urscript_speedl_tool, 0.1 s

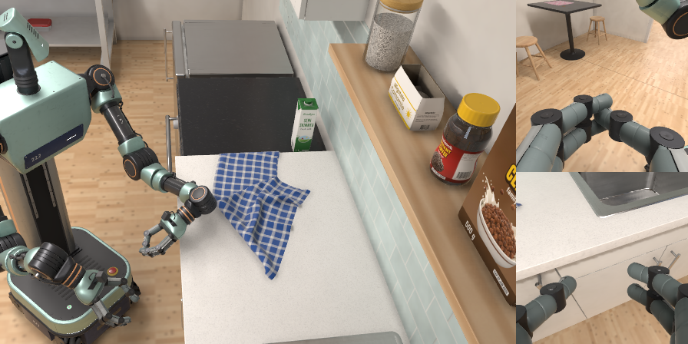R -231 1182 722, 80 57 -16, -20 0 -98, 50, tips 0 -34 146, 12 33 147, -12 33 147. L -233 1259 968, -70 39 -60, -64 1 76, 0, tips 0 1 140, 12 2 144, -12 1 144. Camera 2194, 6 68 73, 100 -9 0

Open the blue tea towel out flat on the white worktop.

speedl(in_tool([0.000, 0.000, 0.000, 0.00, 0.00, 0.00]), a=5) # right
rq_move(153) # right
set_thumb([0.000, 0.000, 0.000]) # right
set_index([0.000, 0.000, 0.000]) # right
set_middle([0.000, 0.000, 0.000]) # right
speedl(in_tool([0.062, -0.071, -0.151, 0.58, -0.37, 0.03]), a=5) # left
rq_move(205) # left
set_thumb([0.000, 0.121, 0.009]) # left
set_index([0.000, -0.110, 0.005]) # left
set_middle([0.000, -0.110, 0.005]) # left
